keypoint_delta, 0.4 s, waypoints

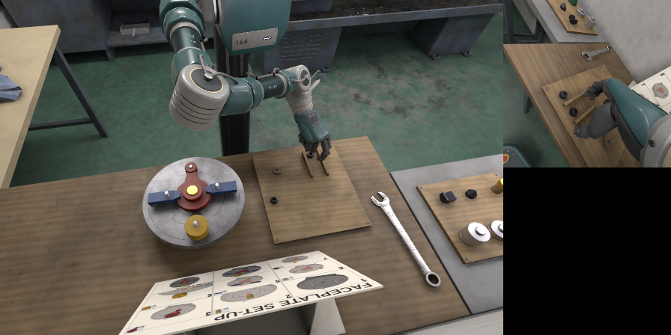R 202 684 566, -1 100 0, 65 0 -76, 67, tips 15 6 125, 24 88 126, 6 88 125, -10 40 66, -21 39 60. Base. Camera 734, 2 82 58, 100 -2 0

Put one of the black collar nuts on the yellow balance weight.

R505502505497500502507499499t500500500i500500500m500500500r500500500l500500500 B500499500
